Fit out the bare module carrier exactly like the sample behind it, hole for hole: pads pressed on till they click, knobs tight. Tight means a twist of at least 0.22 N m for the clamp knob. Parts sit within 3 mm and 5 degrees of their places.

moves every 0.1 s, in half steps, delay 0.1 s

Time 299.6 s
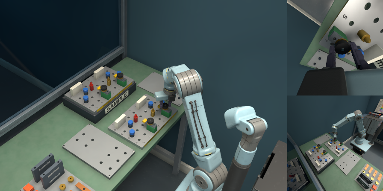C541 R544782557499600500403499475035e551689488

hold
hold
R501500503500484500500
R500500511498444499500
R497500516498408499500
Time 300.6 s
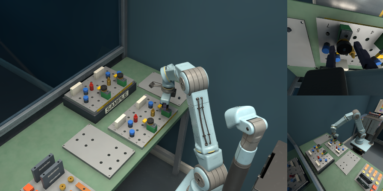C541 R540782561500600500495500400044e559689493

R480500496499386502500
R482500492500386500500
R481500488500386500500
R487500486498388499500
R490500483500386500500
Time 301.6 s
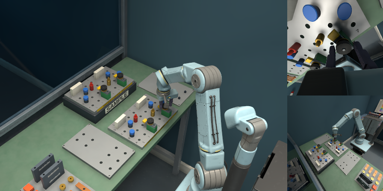C541 R536782552499600500580500560044e571687494

R513500486500392500500
R515500489500394500500
R516500494500396500500
R519500497500396500500e534502508
R520500500500398500500e537504509
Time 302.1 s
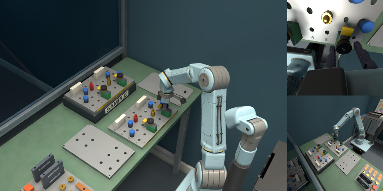C541 R540782550500600500492500600044e579687494

R518500503500396500500
R517500507500398500500
R511500509500414500500
R505500509500454500500
R498500506500488500500
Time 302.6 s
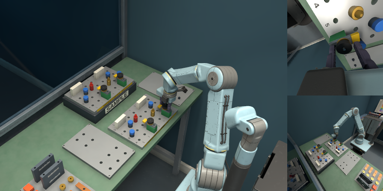C541 R543782552500600500430500571044e586688497

hold
R499500502500500500500
hold
hold
R501500498500500500483
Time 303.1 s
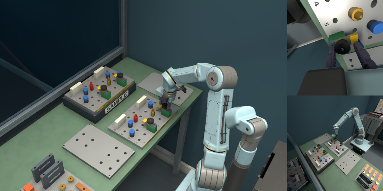C541 R543782552500600500429500571044e586689498

hold
hold
hold
hold
hold
R499500497500518500492
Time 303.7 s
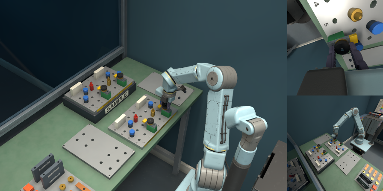C541 R543782553500600500429500571033e586689498

R494500493500560500500
R490500494500592500500
R487500495500604500500
R486500496500606500500
R487500501500606500500e476498496
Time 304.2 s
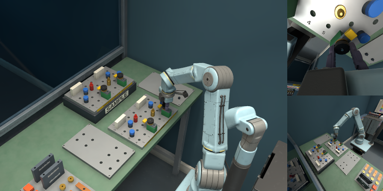C541 R540782551500600500502500600033e579687495

R488500504500606500500
R489500506500606500500
R490500509500606500500
R491500511500608500500
R495500513500610500500
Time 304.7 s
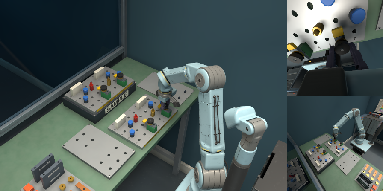C541 R536782553500600500580500560033e571687494

R498500514500612500500
R500500515500610500500
R505500515501610498500e481504503
R507500514501610498500
R512500514501610498500
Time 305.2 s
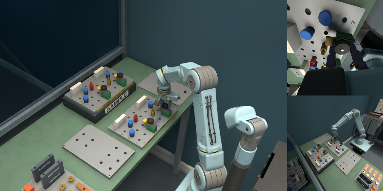C541 R536782558499600500586500449033e565688495

R512500512501610498500
R516500509501610498500
R517500505501612498500
R518500503501610498500
R520500500501610498500
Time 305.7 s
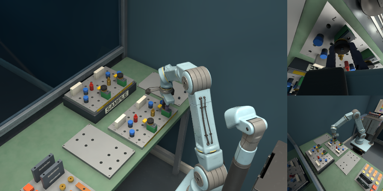C541 R539783560499600500509500400033e559689493

R516500498501594498500
R514500497501576498500e492500492
R512500497501566498500
R511500494501564498500
R511500494501566498500
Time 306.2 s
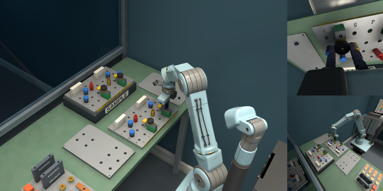C541 R542783559499600500435499424033e555689490

R509500493501562498500
R508500497500540500500
R505500498
hold
hold
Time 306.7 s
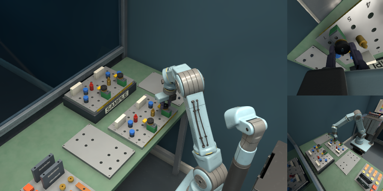C541 R543783557499600500412499452033e553689489

R500500500500500500500
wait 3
R502500501500500500510
hold
R500500500
hold
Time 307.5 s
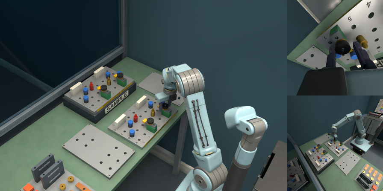C541 R543783557499600500412499452043e553689489

R500494500
R506478500501500498500
R523462503501492498500
R559456505500466500500
R593460506498442499500
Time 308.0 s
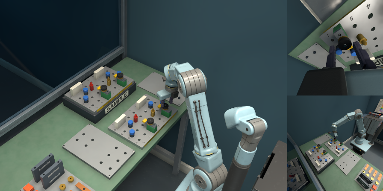C541 R549776558500600500418500442043e558686487

R611466505498432499500
R612470506500430500500
R612472506499430502500
R608472506498430499500
R608472506498432499500
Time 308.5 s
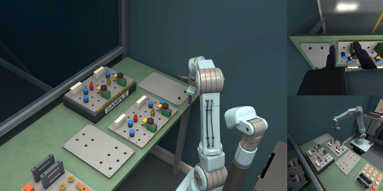C541 R580767560499600500471500404043e573683486

R608472506498432499500
R604474505500434500500
R604474507500434500500
R586478506500444500500
R561486504499460497500
